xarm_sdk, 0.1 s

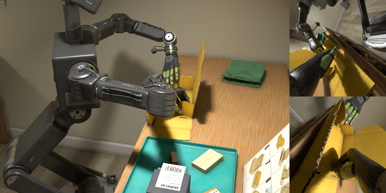R 443 -103 858, 43 -30 -85, 58 82 0, 0, tips 15 40 123, 18 52 125, 3 51 124, -13 49 121, -27 49 109. L 481 169 854, 33 -27 -90, 55 83 -5, 29, tips 55 -104 75, 27 -143 98, 5 -153 102, -17 -144 97, -39 -121 88. Base. Camera 67 -1422 1732, 14 85 -50, 98 -17 -2
right.set_servo_cartesian([443.0, -103.3, 858.3, 179.8, 31.3, 144.7])
right.set_gripper_position(0)
right.move_thumb(15.0, 40.2, 123.2)
right.move_index(18.0, 52.4, 124.9)
right.move_middle(3.4, 50.9, 124.2)
right.move_ring(-12.6, 48.9, 120.8)
right.move_little(-27.4, 48.8, 108.6)
left.set_servo_cartesian([480.7, 169.0, 854.3, -176.7, 25.1, 148.1])
left.set_gripper_position(261)
left.move_thumb(55.1, -103.7, 74.9)
left.move_index(26.8, -143.2, 97.7)
left.move_middle(4.6, -153.1, 102.0)
left.move_ring(-17.4, -144.4, 97.1)
left.move_little(-39.5, -120.6, 88.3)
base.move(0.0, 0.0, 0.0)

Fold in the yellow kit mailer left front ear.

right.set_servo_cartesian([443.1, -105.4, 850.4, 180.6, 31.0, 145.0])
right.move_thumb(18.6, 68.6, 108.6)
right.move_index(19.2, 34.4, 117.2)
right.move_middle(4.3, 44.7, 120.6)
right.move_ring(-12.1, 46.6, 119.7)
right.move_little(-27.2, 48.7, 108.5)
left.set_servo_cartesian([478.7, 173.7, 855.3, -176.2, 24.8, 149.3])
left.move_thumb(55.2, -103.7, 74.9)
left.move_index(27.5, -143.3, 97.5)
left.move_middle(4.8, -153.9, 101.7)
left.move_ring(-17.9, -144.5, 97.5)
left.move_little(-39.5, -122.9, 84.9)
